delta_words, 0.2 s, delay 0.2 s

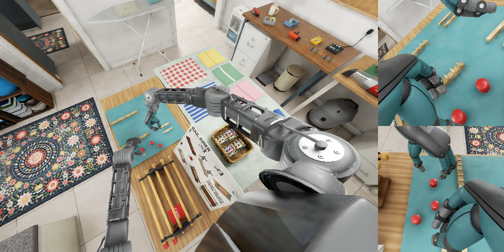R -195 731 324, 44 84 -32, -89 38 -25, 5, tips 15 37 124, 24 57 126, 6 57 125, -10 40 66. L -319 789 217, 0 100 0, 29 0 -96, 42, tips 15 -18 124, 23 -75 125, 6 -75 125, -10 -40 66. Base. Camera 1733, 0 91 42, 100 0 0

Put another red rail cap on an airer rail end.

R right 0t500500500m500500499r500500500 L down 44 near 1 tipaway 0 close 1t500500500i500500500m500500500r500500500 B500500500
